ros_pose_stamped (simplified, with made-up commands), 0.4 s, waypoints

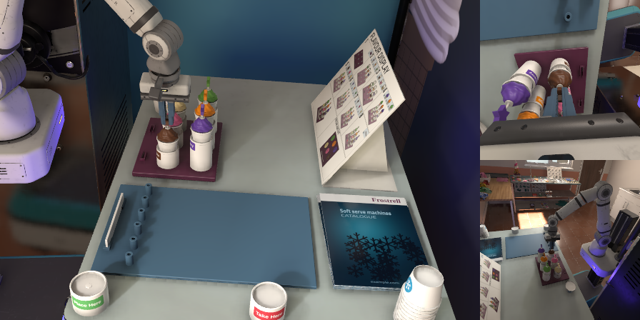R 475 -103 148, 3 18 -98, -99 14 0, 7. Camera 495 -1275 853, 11 81 -57, 99 -10 6
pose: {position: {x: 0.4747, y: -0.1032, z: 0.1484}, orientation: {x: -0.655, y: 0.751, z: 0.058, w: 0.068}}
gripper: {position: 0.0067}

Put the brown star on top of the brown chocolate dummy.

pose: {position: {x: 0.4747, y: -0.1033, z: 0.1481}, orientation: {x: -0.655, y: 0.751, z: 0.058, w: 0.068}}
gripper: {position: 0.0187}
